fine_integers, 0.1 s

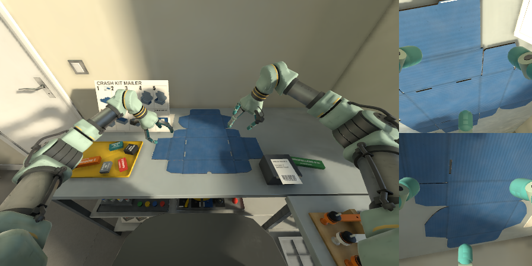R 618 -183 1021, 17 29 -94, 36 87 33, 100, tips 0 -59 147, 50 29 147, -50 29 147. L 637 198 932, 19 -38 -91, 91 41 2, 97, tips 0 56 147, 49 -28 147, -49 -28 147. Base. Head 0 42. Camera 111 0 1408, 74 0 -67, 0 -100 0
61814,-18289,102124,5860,29295,4836,10041,0,-5944,14685,4995,2865,14676,-4995,2866,14676,63694,19816,93246,14976,23055,-3106,9654,0,5562,14651,4907,-2826,14663,-4905,-2817,14662,0,0,0,-8,7334

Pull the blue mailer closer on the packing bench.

64328,-19447,100010,6781,28601,5706,9672,0,-5840,14688,4833,2782,14630,-4832,2783,14630,65367,18636,93333,10247,25198,-4556,7978,0,4808,14663,3734,-2145,14613,-3731,-2137,14612,8,-23,3,-4,7325
